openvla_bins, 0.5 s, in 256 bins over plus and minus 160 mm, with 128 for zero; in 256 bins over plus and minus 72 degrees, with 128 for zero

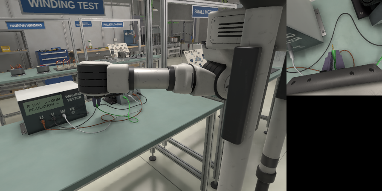R -258 47 950, -18 74 65, 84 -23 49, 11. Base. Camera 442, -5 -94 -34

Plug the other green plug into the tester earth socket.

63 160 96 127 120 125 0 128 128 128
